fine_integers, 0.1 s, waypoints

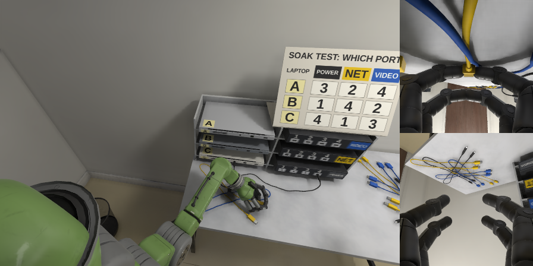R 498 -519 1110, 70 -26 -66, 34 94 0, 45, tips 18 -30 146, 18 31 146, -18 31 146, -18 -31 147. L 539 -61 817, 7 -78 -62, 100 8 1, 10, tips 18 15 129, 18 -10 130, -18 -5 131, -18 5 131. Base. Head 25 41. Camera 109 34 1523, 68 32 -66, 42 -91 0
49811,-51900,111031,3942,22699,-1827,4478,1838,-3020,14640,1842,3057,14650,-1842,3063,14645,-1842,-3057,14677,53925,-6133,81690,16100,17280,-7693,967,1845,1538,12878,1842,-1029,12998,-1842,-486,13115,-1842,482,13097,0,0,0,4332,7215

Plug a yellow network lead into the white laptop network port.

49846,-51967,110985,3946,22700,-1823,4412,1837,-2979,14673,1842,3042,14649,-1842,3129,14718,-1842,-3017,14721,53617,-6246,81294,16146,17343,-7842,0,1848,205,12239,1842,896,11719,-1842,1636,11479,-1842,-1633,11467,-17,7,-1,4332,7215
